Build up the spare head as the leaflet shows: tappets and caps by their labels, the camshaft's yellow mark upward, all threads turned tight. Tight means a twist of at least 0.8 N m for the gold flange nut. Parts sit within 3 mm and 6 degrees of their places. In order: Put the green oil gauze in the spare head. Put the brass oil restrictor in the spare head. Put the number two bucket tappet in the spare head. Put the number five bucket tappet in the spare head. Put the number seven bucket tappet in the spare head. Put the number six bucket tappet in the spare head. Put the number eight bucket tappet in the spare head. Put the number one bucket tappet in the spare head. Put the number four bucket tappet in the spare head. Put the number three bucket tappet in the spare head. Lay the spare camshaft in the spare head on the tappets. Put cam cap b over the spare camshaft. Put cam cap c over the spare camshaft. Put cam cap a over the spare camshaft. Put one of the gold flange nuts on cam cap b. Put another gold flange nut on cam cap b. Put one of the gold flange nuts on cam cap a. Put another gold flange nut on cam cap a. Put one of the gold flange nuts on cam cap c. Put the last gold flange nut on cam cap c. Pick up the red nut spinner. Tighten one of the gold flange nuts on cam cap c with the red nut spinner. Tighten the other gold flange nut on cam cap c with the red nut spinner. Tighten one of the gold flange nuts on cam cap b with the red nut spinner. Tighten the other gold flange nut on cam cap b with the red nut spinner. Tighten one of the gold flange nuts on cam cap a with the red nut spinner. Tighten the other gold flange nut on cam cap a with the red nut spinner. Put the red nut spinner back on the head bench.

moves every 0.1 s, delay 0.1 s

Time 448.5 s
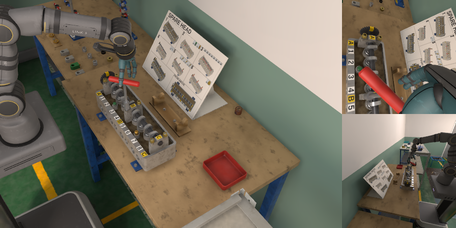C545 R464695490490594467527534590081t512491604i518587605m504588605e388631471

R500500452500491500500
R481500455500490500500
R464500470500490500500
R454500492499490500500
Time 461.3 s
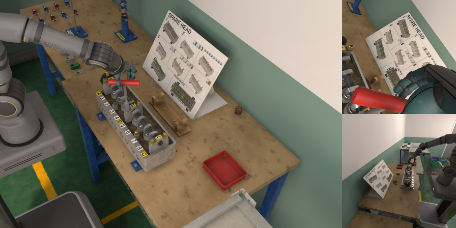C545 R461701495500600500556500583036t513515605i517565605m504562605e376629467

R498498499500456500500t499503500i500495500m500495500
R498498499500450500500i500495500m500495500
R498498499500458500500t500504500i500495500m500495500
Rt500504500i500495500m500495500
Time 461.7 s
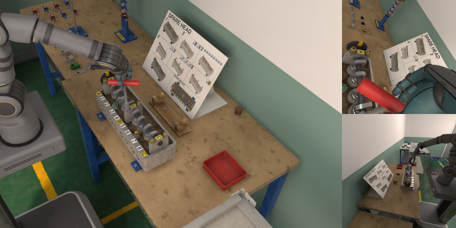C545 R460701495500600500515500599024t512520604i517558605m504555605e386630468

R500499500500488501500t500504500i500495500m500495500
Rt500504500i500495500m500495500
Rt500499500i500495500m500499500
Ri500494500m500500499
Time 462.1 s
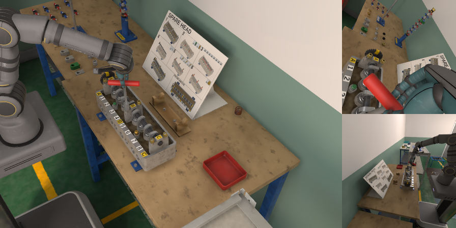C545 R460700494500600500499500600017t513523605i517553605m504552606e389631469

R500500500500500500500t500504499i500498499m500498499
Rt501510498i500497499m500496499
hold
Ri500497499
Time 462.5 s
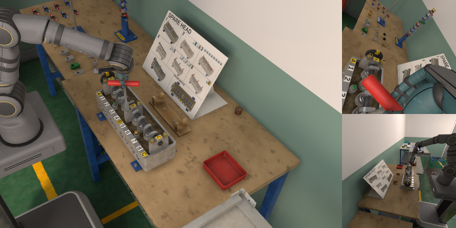C545 R460700495500600500499500600016t513523604i518551606m503551606e389631469

hold
Ri500496498m500496498
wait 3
Rt500509498i500495499
Rt501515496i499492498m500494498
R501499500t501518494i499489496m501493497
R501497500t502519494m501492497
R501491500
R501484500501501500500
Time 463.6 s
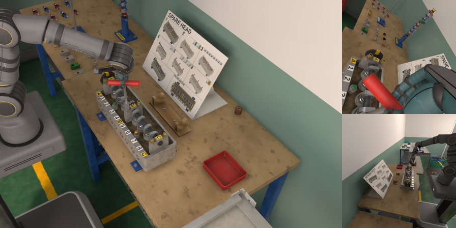C545 R460700495500600500499500600014t513524604i517551605m504550606e389631469

R501481499506509499500t501518494
R501482497511519499500
R503487494517528498500
R505491491520534497500
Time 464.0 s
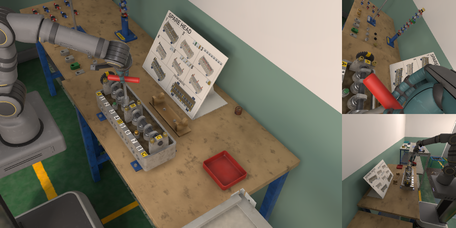C545 R460695494501600506510493599014t513524604i517551605m504550606e386630468

R507497490521536495500
R507502490519535493500
R506507492515528493500
R504510494510520495500
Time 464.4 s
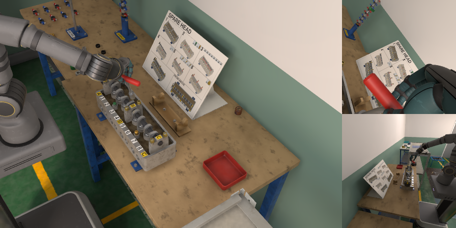C545 R463694492513596525544471585014t513524604i517551605m504550606e377629466

R502508496
R501505498
hold
hold
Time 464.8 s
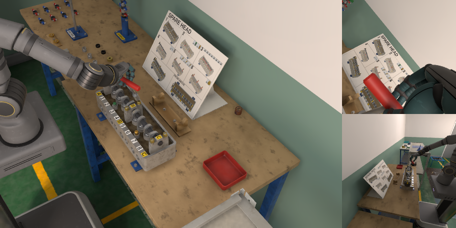C545 R463696491520593529554464576014t513524604i517551605m504550606e373628465

hold
R501500501498498499500
R502500501496497498500
R502500502495495498500
R502500502494495498500
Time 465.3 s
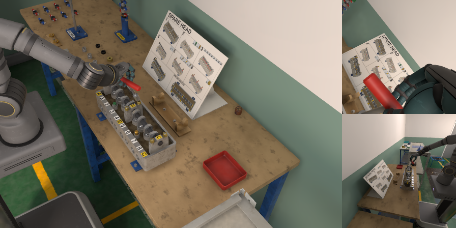C545 R464697491521594527551466579014t513524604i517551605m504550606e373629465

R502502501496496499500
R501505501
R501506501i500490497m500491496
R501505501
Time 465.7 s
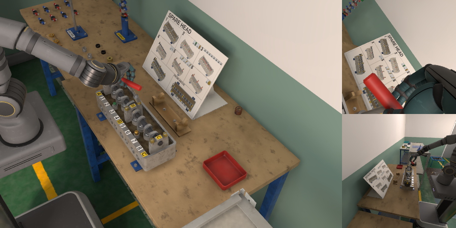C545 R464698492521595524548468582014t513524604i517551605m504550606e374629466

R502503502
R503502502
R503501503
R503501504
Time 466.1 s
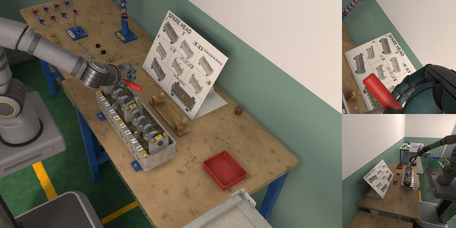C545 R464699492521595524548469582014t513524604i518551605m504550606e375629466

R504500505498500501500
R505499507496500502500
R507498509494500504500
R508498512492500505500
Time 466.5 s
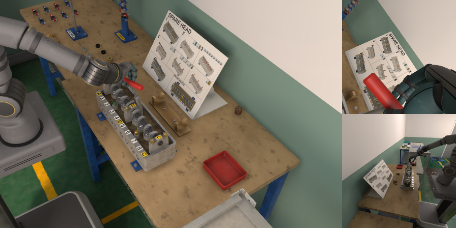C545 R466698494519596521549472583014t513524604i518551605m504550605e376629466

R509497513490500507500
R510498514489500507500
R511498515488500508500
R511499515488500508500
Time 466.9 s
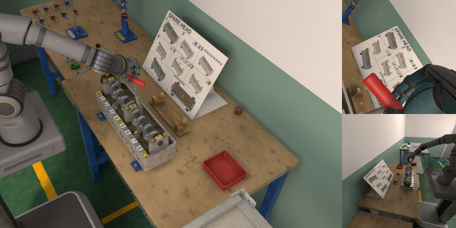C545 R468698497512598512550483585014t513524604i518551605m504550605e378629467

R510500515488500508500
R510501514489499507500
R508501511491495506500
R506501508493493504500
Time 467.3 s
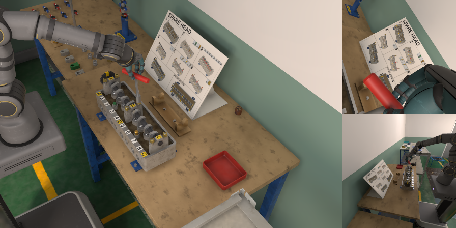C545 R471697501504600500550498586014t513524604i518551605m504550605e383630469

R504502505495500503500
R502502503498510502500
R502502501499518501500
R501502500500521500500
